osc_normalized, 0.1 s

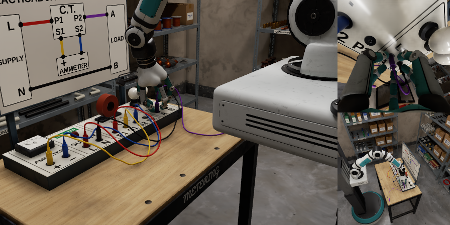R 613 -144 872, 1 -31 -95, 2 -95 31, 40, tips 0 -32 148, 26 -8 146, 16 22 146, -15 21 146, -26 -8 146. Base. Camera -137 677 1267, 61 -71 -36, -76 -65 -1

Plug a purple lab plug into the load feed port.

[-0.003, -0.002, 0.132, 0.000, 0.000, 0.000, 0.50, 0.000, 0.023, -0.010, 0.000, 0.000, 0.000, 0.000, 0.000, 0.000, -0.006, 0.004, 0.000, 0.000, 0.000, 0.000, 0.000, 0.000, 0.000]
